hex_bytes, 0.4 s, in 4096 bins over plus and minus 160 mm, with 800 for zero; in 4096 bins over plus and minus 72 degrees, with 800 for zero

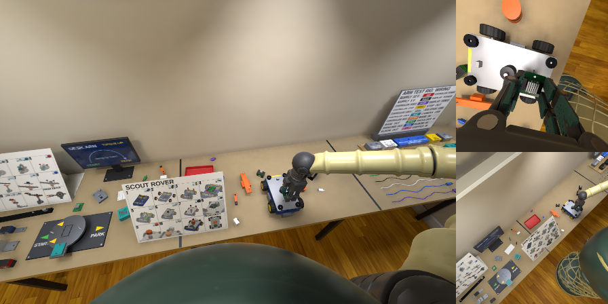R 287 763 429, 0 100 0, 13 0 -99, 37. Base. Camera 1674, 0 74 67, 100 0 0

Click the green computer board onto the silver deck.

7FF80294B8088097D6C14800800800
